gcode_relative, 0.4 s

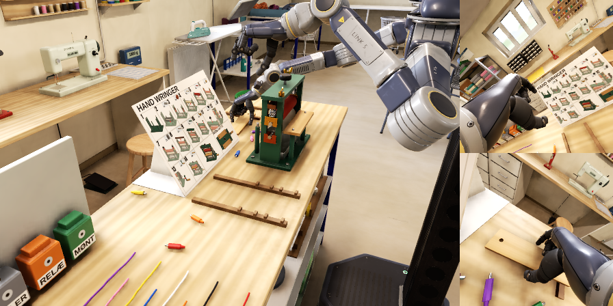R 696 -104 21, -1 18 -98, 100 2 -1, 44, tips 15 6 124, 15 87 125, 6 44 74, -10 40 66, -21 39 60. L 488 358 388, 42 0 -91, -91 0 -42, 40, tips 15 -9 124, 15 -85 126, 6 -44 74, -10 -40 66, -21 -39 60. Base. Camera 157 1184 600, 37 -80 -47, -91 -42 0

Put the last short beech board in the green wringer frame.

T1 G91 G1 X0.1 Y0.1 Z-1.0 A0.0 B0.0 C0.0 S30.4
T1 M100 (thumb) 0.1 12.2 0.1
T1 M100 (index) 0.1 -13.2 0.0
T2 G91 G1 X0.0 Y0.0 Z0.0 A0.0 B0.0 C0.0 S39.9
